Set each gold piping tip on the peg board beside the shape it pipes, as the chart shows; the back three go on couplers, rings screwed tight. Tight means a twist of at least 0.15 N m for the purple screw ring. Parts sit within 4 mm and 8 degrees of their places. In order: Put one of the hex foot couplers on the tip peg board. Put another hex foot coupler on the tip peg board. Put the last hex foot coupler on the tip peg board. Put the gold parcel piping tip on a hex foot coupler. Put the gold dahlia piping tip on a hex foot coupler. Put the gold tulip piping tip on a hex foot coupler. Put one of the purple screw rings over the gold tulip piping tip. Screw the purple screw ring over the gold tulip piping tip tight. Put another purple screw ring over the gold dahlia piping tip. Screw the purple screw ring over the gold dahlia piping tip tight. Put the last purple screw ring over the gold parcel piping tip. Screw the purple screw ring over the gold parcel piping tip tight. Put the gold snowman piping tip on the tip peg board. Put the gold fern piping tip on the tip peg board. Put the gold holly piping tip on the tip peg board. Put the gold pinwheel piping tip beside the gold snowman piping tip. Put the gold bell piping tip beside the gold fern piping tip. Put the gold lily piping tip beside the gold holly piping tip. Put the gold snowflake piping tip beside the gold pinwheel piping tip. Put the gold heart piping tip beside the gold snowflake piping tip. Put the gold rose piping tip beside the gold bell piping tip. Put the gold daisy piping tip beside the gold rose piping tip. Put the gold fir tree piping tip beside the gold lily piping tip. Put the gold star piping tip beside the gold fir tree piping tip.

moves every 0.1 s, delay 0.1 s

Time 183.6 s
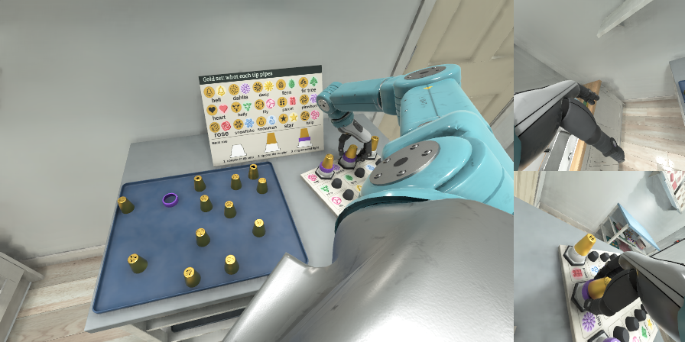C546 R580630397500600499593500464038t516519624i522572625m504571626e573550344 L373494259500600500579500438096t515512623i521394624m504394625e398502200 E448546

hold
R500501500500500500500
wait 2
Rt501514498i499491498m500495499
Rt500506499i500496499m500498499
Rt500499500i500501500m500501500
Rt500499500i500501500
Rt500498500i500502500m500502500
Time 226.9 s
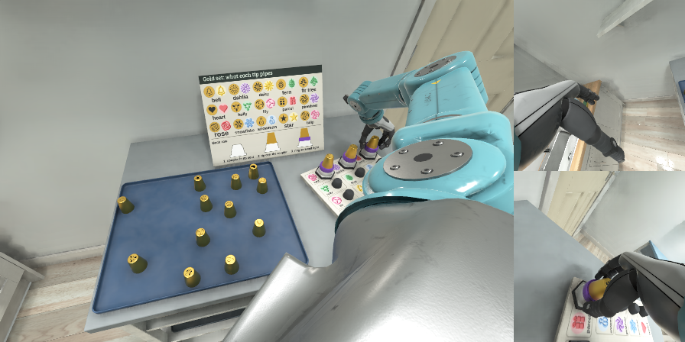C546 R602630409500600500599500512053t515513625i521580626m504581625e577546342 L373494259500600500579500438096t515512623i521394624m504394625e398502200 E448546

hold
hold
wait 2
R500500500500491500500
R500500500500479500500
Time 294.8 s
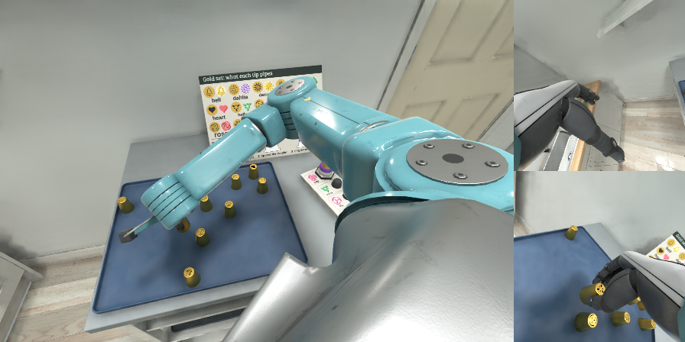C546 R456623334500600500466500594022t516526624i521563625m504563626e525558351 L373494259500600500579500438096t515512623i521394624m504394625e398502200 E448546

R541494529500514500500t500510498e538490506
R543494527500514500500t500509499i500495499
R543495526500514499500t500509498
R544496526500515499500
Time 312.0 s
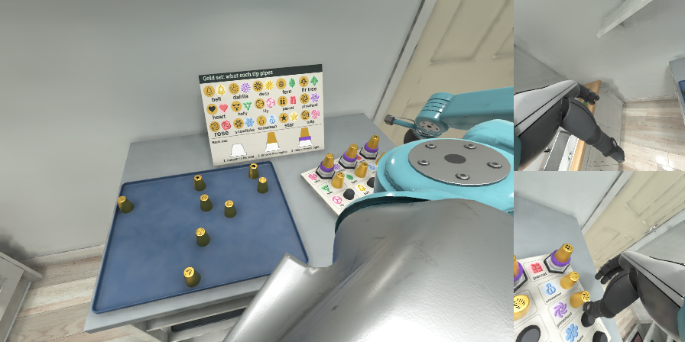C546 R613616385501600500563500577050t515514624i521579625m504580625e608530304 L373493259500600500579500438096t515512623i521394624m504394625e398502200 E448546

R468490495500493500500
R458497493500492500500
R451501493500490500500e501504502
R448502492500490500500
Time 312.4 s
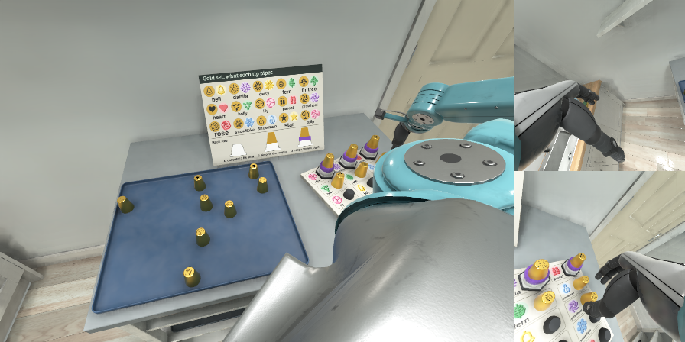C546 R600611383500600500556500583050t515514624i521579625m504580625e608527302 L373493259500600500579500438096t515512623i521394624m504394625e399502200 E448546

R448501491500490500500
R449502491499489500500
R449502491499489500500
R449502492500490501500
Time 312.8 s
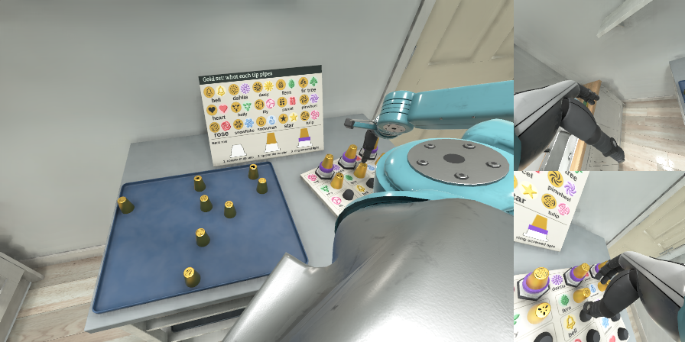C546 R578613380501600500542500591050t515514624i521579625m504580625e607530305 L373494259500600500579500438096t515512623i521394624m504394625e398502200 E448546

R448502493500490501500
R448503493500489500500e489511524
R448503492500489500500
R449504493500490500500
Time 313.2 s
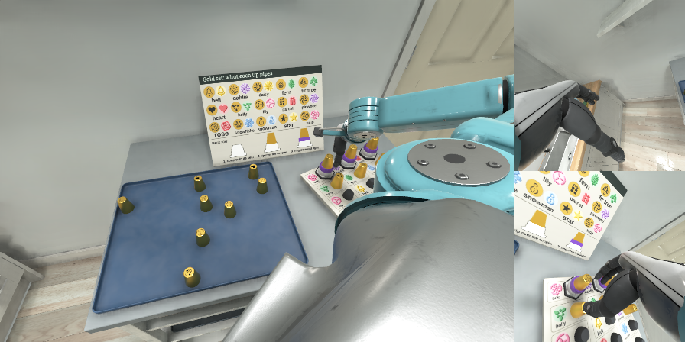C546 R556613376501600500528500596050t515514624i521579625m504580625e603533314 L373494259500600500579500438096t515512623i521394624m504394625e398502200 E448546

R449504494499490501500
R448504494499490501500
R448504494500490500500
R448504492500489500500
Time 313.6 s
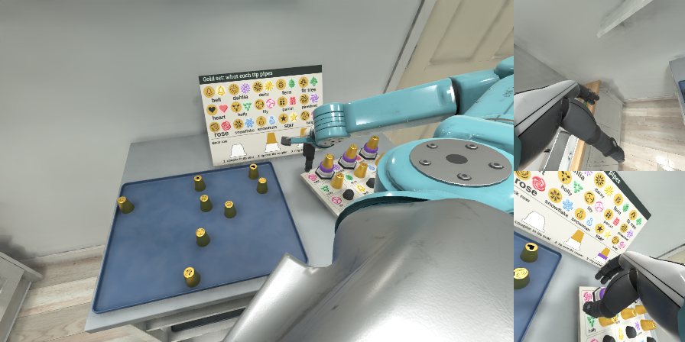C546 R531615373500600500511500599050t515514624i521579625m504580625e591538331 L373494259500600500579500438096t515512623i521394624m504394625e398502200 E448546

R449505491500489500500
R449506491500490500500
R449506491500490500500
R449505491500489501500
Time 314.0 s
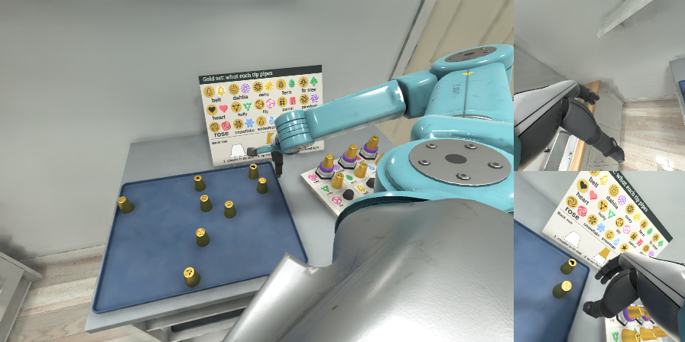C546 R512617370501600500498500600050t515514624i521579625m504580625e580542340 L373494259500600500579500438096t515512623i521394624m504394625e398502200 E448546

R449505492500489501500
R449504492500490500500e457508518
R449504492500490500500
R449504492500490500500
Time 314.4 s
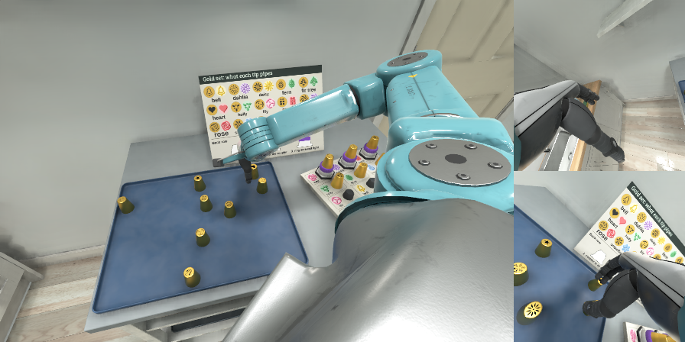C546 R490619366500600500482500598050t515514624i521579625m504580625e563547349 L373494259500600500579500438096t515512623i521394624m504394625e398502200 E448546

R450505491500490500500
R450505491500489501500
R449505491500489501500e457505503
R448504491500490501500
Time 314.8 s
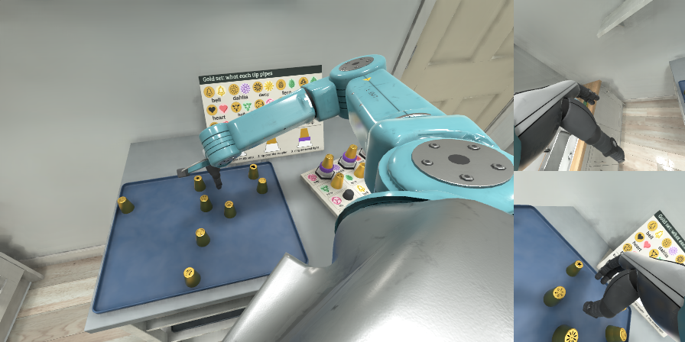C546 R468621363501600500467500595050t515514624i521579625m504580625e545550353 L373494259500600500579500438096t515512623i521394624m504394625e398502200 E448546

R448503491500490500500
R449503491500489500500
R449502492500489501500
R449501492500490501500e459502491
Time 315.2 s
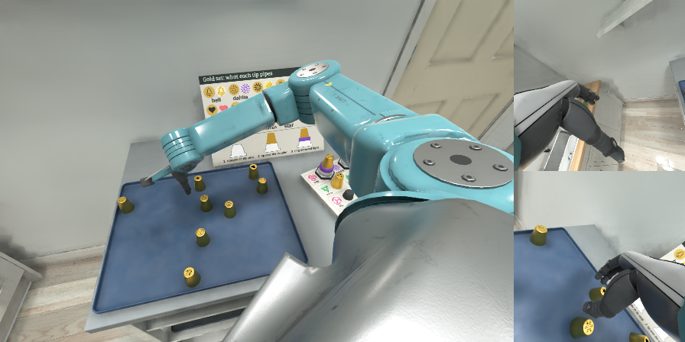C546 R443623359501600499452501587050t515514624i521579625m504580625e522553351 L373494259500600500579500438096t515512623i521394624m504394625e398502200 E448546

R449501491500490501500
R449501492501489501500
R450501494501490501500
R455502494500491500500
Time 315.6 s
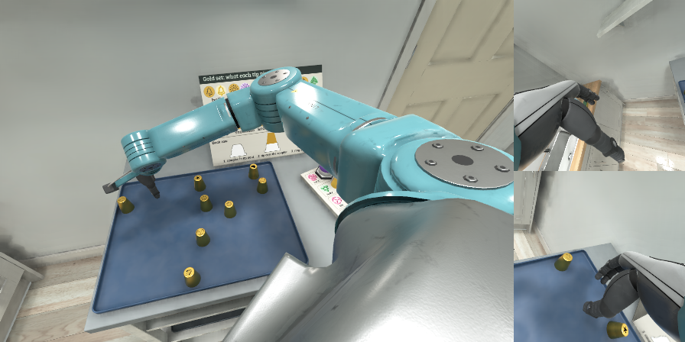C546 R424624355501600500440501580050t515514624i521579625m504580625e508554347 L373494259500600500579500438096t515512623i521394624m504394625e398502200 E448546

R461504494500492500500
R468506494501493501500e474503482
R475509496501495501500
R484515498500497501500
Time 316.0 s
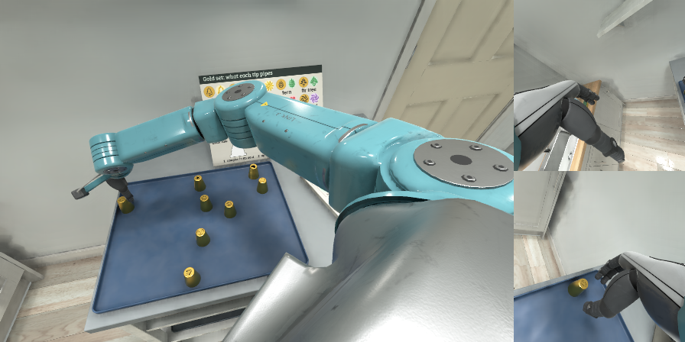C546 R407625353501600500431501572050t515514624i521579625m504580625e494556339 L373494259500600500579500438096t515512623i521394624m504394625e398502200 E448546

R492520499
R497519500
R500515500
R500512500
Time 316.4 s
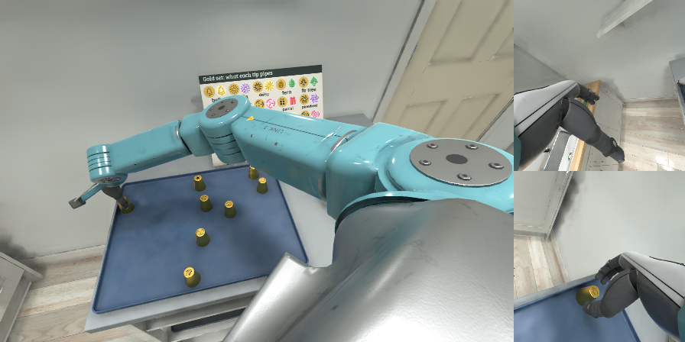C546 R402632352500600499429501570050t515514624i521579625m504580625e489560333 L373494259500600500579500438096t515512623i521394624m504394625e398502200 E448546

R501510501
R500506501
hold
hold
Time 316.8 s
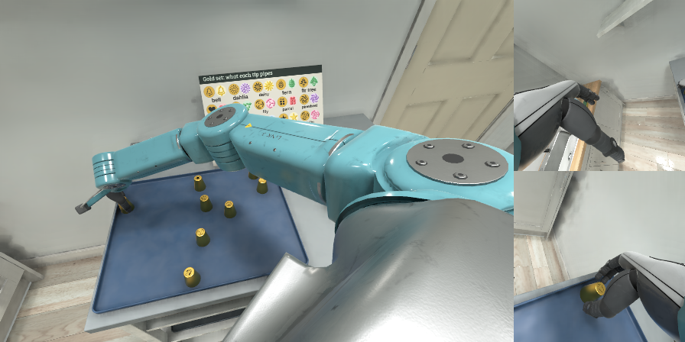C546 R402636352500600500429500570050t515514624i521579625m504580625e489563332 L373494259500600500579500438096t515512623i521394624m504394625e398502200 E448546

hold
Rt500506500i500495500m500495500
hold
Ri500495500m500495500
Rt500504500i500495500m500495500
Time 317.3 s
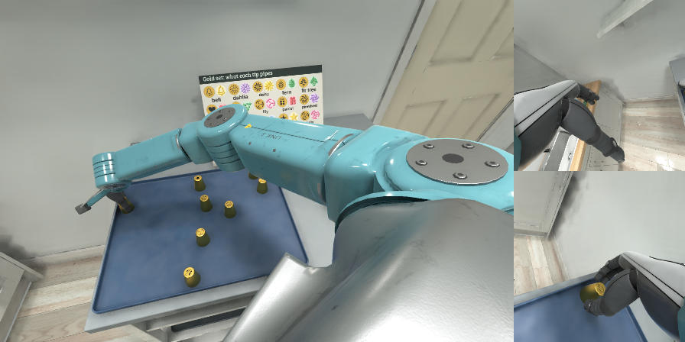C546 R402636352500600500429500570040t515519624i521574625m504575625e488563332 L373494259500600500579500438096t515512623i521394624m504394625e398502200 E448546

Rt500503500i500495500m500495500
Rt500503500i500495500m500495500
Rt500503500i500495500m500495500
Rt500503500i500495500m500495500
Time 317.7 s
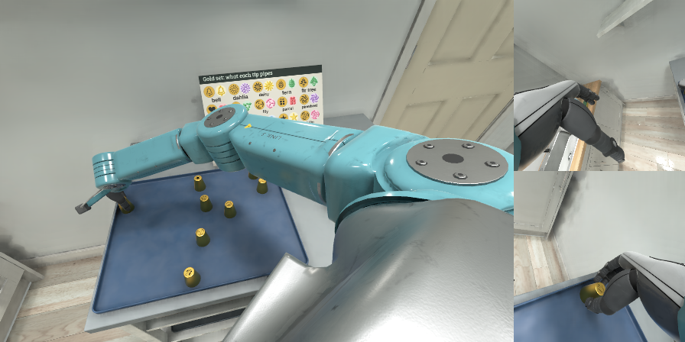C546 R402636352500600500429500570031t515523624i521568625m504569625e488563332 L373494259500600500579500438096t515512623i521394624m504394625e398502200 E448546

Rt500503500i500495500m500495500
Rt500504500i500495500m500495500
Rt500504500i500494500m500495500
Rt500499500i500500499m500495500
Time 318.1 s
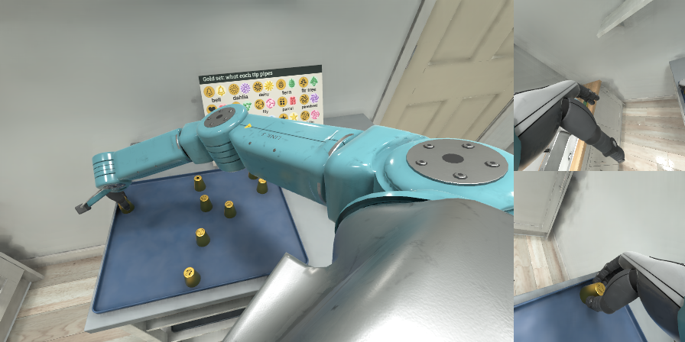C546 R402636352500600500429500570024t515525624i521564626m504564625e488563332 L373494259500600500579500438096t515512623i521394624m504394625e398502200 E448546

Rt500503499i500497499m500499499
Rt501508498i499495498m500499499
Rt501513498i499493499
Rt501509498i500495499
Ri500494498m500498499
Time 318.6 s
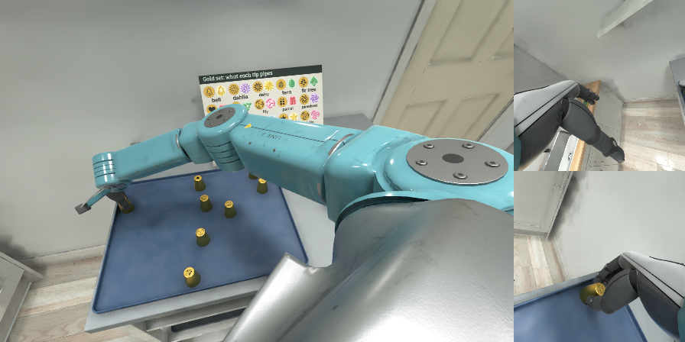C546 R402636352500600500429500570022t515526624i521563626m504563625e488563332 L373494259500600500579500438096t515512623i521394624m504394625e398502200 E448546

R500500500t500508498m500497499
R500496500t500509498
R500490501
R500482501
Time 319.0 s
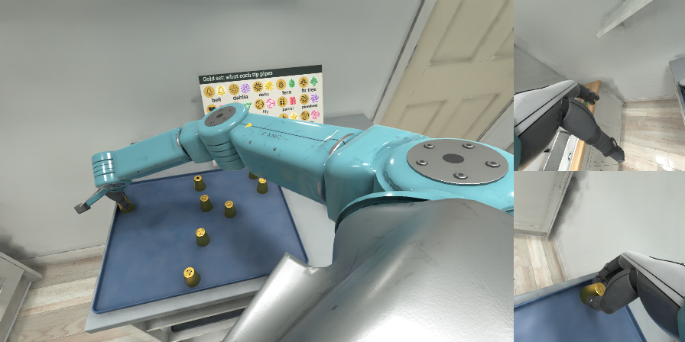C546 R402634352500600500429500570022t515526624i521563625m504563625e489562333 L373494259500600500579500438096t515512623i521394624m504394625e398502200 E448546

R502478501t501510498
R511479501500502500500i499493498
R521483502500504500500e519485518
R532488503500507500500t502511498
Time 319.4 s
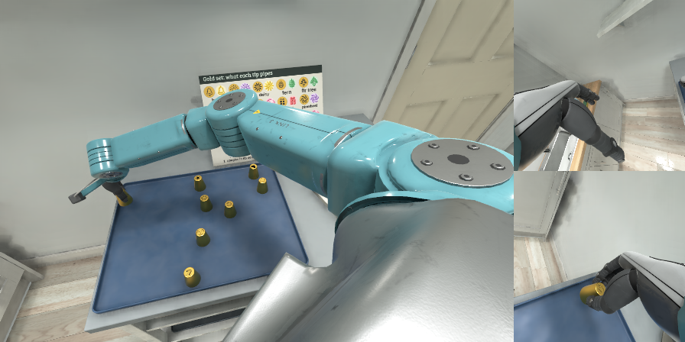C546 R405627353500600500430500572022t515526624i521563625m504563625e492558337 L373494259500600500579500438096t515512623i521394624m504394625e398502200 E448546

R540492505500509499500i500492498m500496498
R547496505499511499500
R549497506499512500500
R550498506500512500500t501512497m501497499
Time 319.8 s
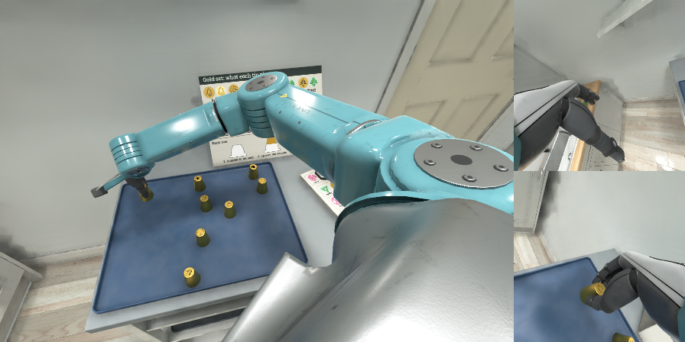C546 R423624355500600500441500581022t515526624i522563625m504563625e505555346 L373495259500600500579500438096t515512623i521394624m504394625e398503199 E448546

R551498505500511499500e537494514
R551497506500511499500
R551496507499512499500
R551496507499512499500
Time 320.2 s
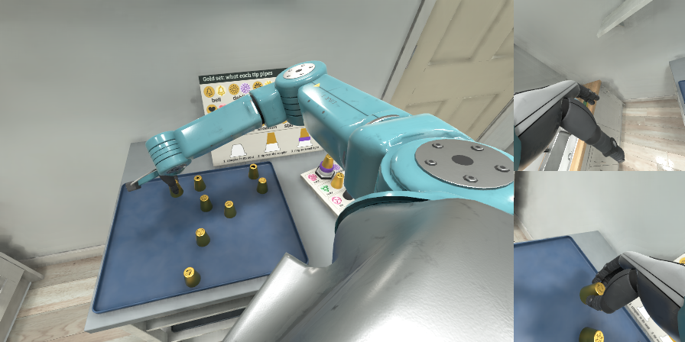C546 R447622358499600500457500590022t515526624i522563625m504563625e526552352 L373494259500600500579500438096t515512623i521394624m504394625e398502200 E448546

R551496506500511499500
R551497505500511499500
R551498505500512499500e539493499
R552498506499512499500
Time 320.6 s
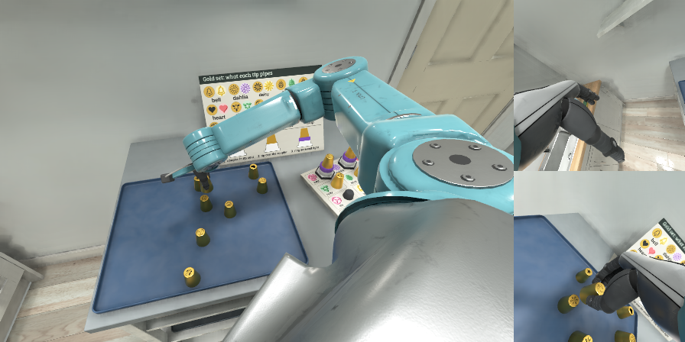C546 R469621360500600500473500596022t515526624i522563625m504563625e544550353 L373494259500600500579500438096t515512623i521394624m504394625e398502200 E448546

R552496506499511499500
R553497505500511499500
R552497505500512500500
R552498506500512500500
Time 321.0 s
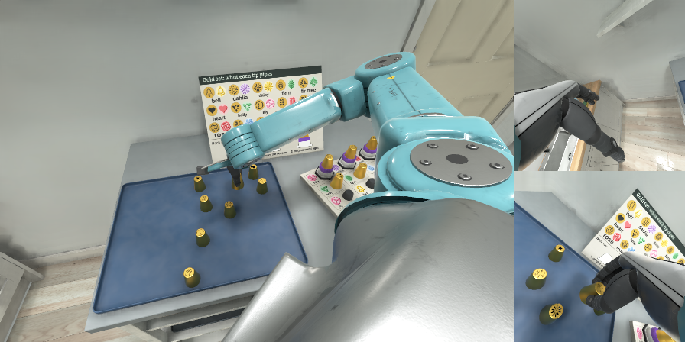C546 R491619362500600500490500600022t515526624i522563625m504563625e562547349 L373495259500600500579500438096t515512623i521394624m504394625e398503199 E448546

R551498506500511499500
R550499506500511499500
R550499506500512499500
R551499506500512500500
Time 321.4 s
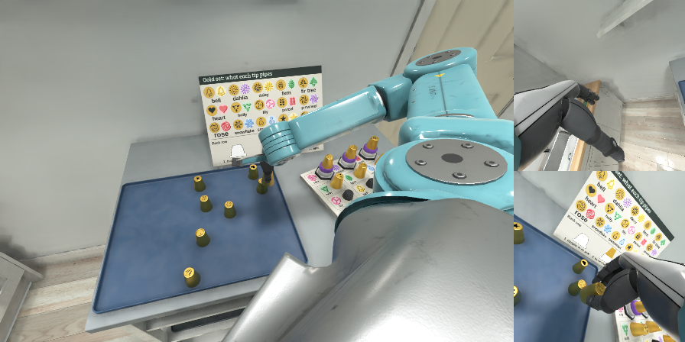C546 R510619364500600500505500600022t515526624i522563625m504563625e575544343 L373495259500600500579500438096t515512623i521394624m504394625e398503199 E448546

R551499506500511500500e536490472
R550499506500511499500
R549498506500511499500
R549498507500512500500e527489470
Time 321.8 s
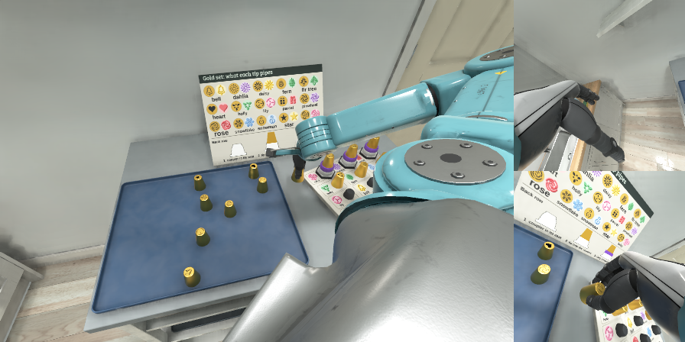C546 R532617367500600500521500598022t515526624i522563625m504563625e590538332 L373493259500600500579500438096t515512623i521394624m504394625e398502200 E448546

R550500507500512500500
R550500506500511500500
R552501505500511499500
R552500506500512500500
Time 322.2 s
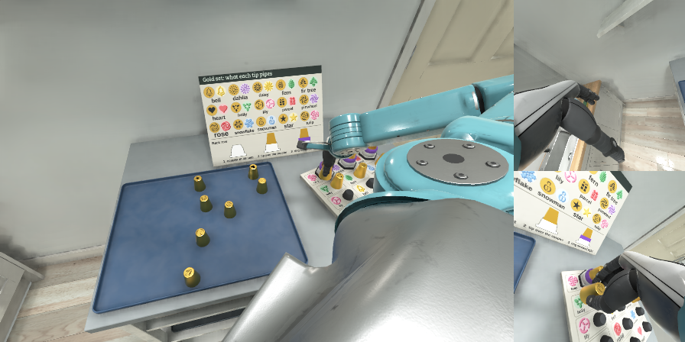C546 R553618369500600500538500593021t515526624i522563625m504563625e600534319 L373494259500600500579500438096t515512623i521394624m504394625e398503200 E448546

R553500506500512500500
R553500506500511500500e510494476
R550501507500511500500
R543503506500510500500
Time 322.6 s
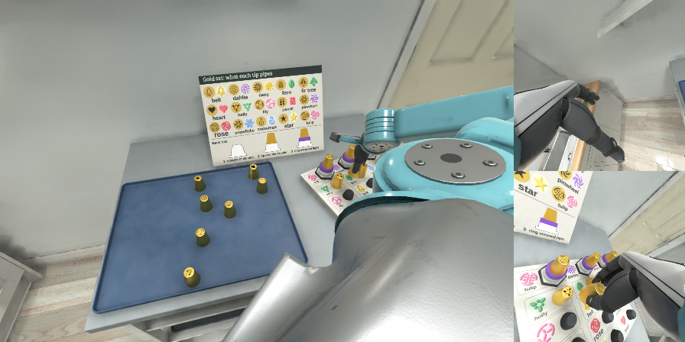C546 R576618372500600500553500585021t515526624i522563625m504563625e606530308 L373494259500600500579500438096t515512623i521394624m504394625e398502200 E448546

R535505504500508499500
R528508503500506499500
R522512502500505500500
R513517501501503500500
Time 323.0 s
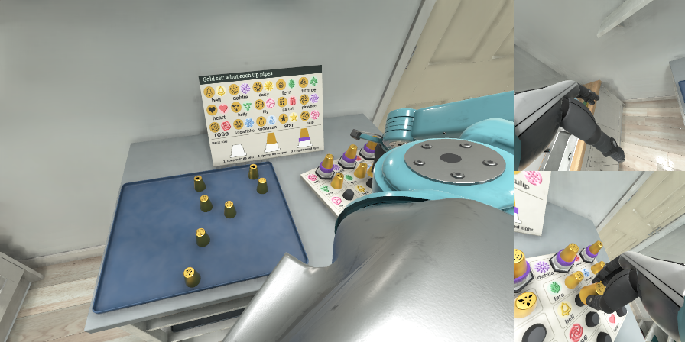C546 R590621374500600499562500578021t515526624i522563625m504563625e607529305 L373494259500600500579500438096t515512623i521394624m504394625e398502200 E448546

R505521500
R501520500
R499516501
R500512501
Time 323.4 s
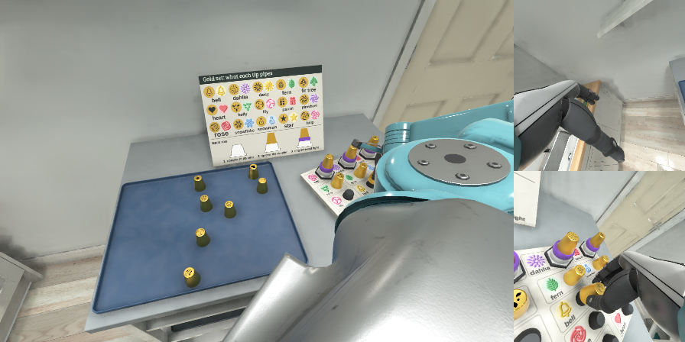C546 R593629374500600500563500577021t515526624i522563625m504563625e606532307 L373494259500600500579500438096t515512623i521394624m504394625e398502200 E448546

R499509500
R500508499
R500507500
R501505500
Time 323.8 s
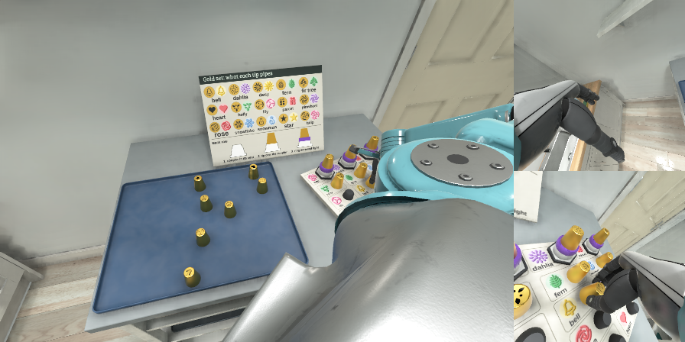C546 R592633374500600500563500577021t515526624i522563625m504563625e606534309 L373494259500600500579500438096t515512623i521394624m504394625e398502200 E448546

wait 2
Rt501509498i499495498m500498499
Rt500503500i500498500m500499500
Rt500499500i500501500m500501500
Rt500499500i500502500m500502500
Rt500499500i500502500m500503500
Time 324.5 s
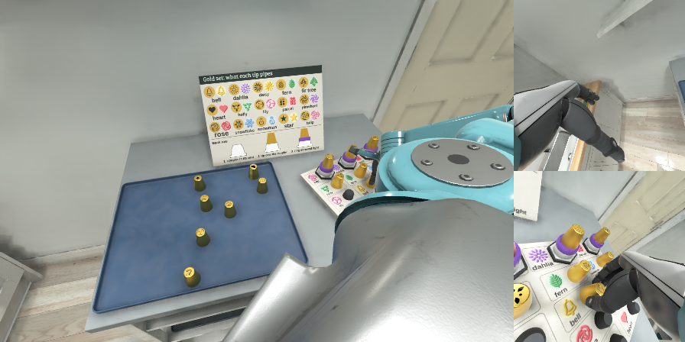C546 R593633374500600500563500577024t515524624i522563625m504563625e606535310 L373494259500600500579500438096t515512623i521394624m504394625e398502200 E448546

Rt500499500i500503500m500503500
Rt500495499i500507500m500508500
Rt500489499i500513500m500513500
Rt500489500i500513500m500512501
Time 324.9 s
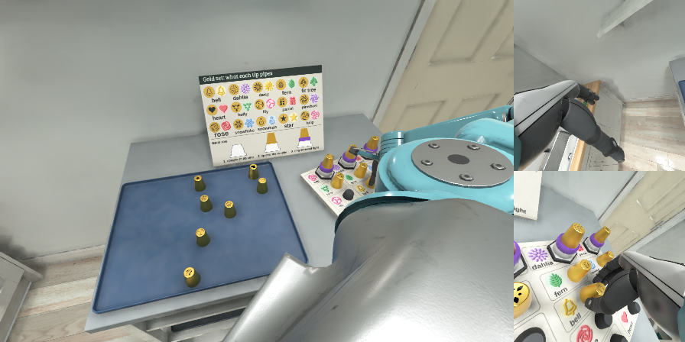C546 R593634374500600500563500577033t515520624i522568625m504569625e605535310 L373494259500600500579500438096t515512623i521394624m504394625e398502200 E448546

Rt500495500
hold
Rt500502500
Ri499500500m500501500
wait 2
R500494500
